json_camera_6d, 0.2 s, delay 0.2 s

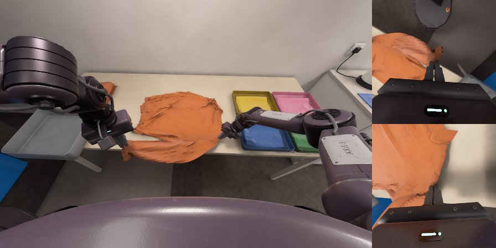R 220 84 853, -47 48 74, 84 51 20, 2. L -206 62 435, 0 57 82, -91 35 -24, 3. Base. Head 0 55. Camera 792, 0 -57 -82
{"right": {"position": [0.220, 0.084, 0.853], "rotation": [0.277, -0.713, 0.644, 0.838, 0.507, 0.201], "gripper": 0.002}, "left": {"position": [-0.206, 0.062, 0.435], "rotation": [0.424, 0.740, -0.522, -0.906, 0.349, -0.241], "gripper": 0.003}, "base": [0.000, 0.000, 0.000], "head": [0.000, 0.961]}

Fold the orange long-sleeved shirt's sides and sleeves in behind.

{"right": {"position": [0.219, 0.081, 0.854], "rotation": [0.277, -0.714, 0.643, 0.839, 0.506, 0.201], "gripper": 0.000}, "left": {"position": [-0.207, 0.062, 0.435], "rotation": [0.425, 0.739, -0.523, -0.905, 0.350, -0.242], "gripper": 0.000}, "base": [-0.003, -0.002, 0.002], "head": [0.000, 0.961]}
